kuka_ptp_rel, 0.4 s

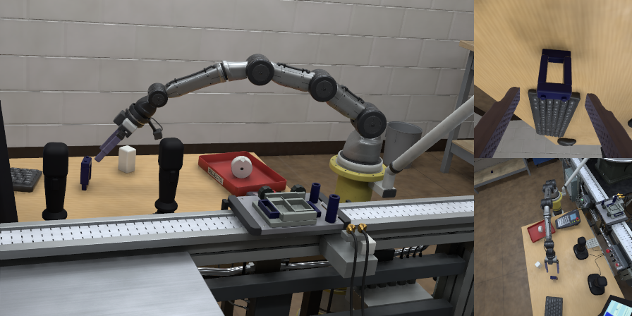R joints 14 60 12 43 -8 27 11, 739 -201 115, 58 -21 -79, 34 94 0, 75. Camera 1083 1571 842, -37 -85 -37, -93 35 12

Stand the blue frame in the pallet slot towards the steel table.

PTP_REL {A1 -0.08, A2 1.24, A3 -0.22, A4 -1.01, A5 -0.40, A6 -0.52, A7 0.40}
GRIP(70.9)
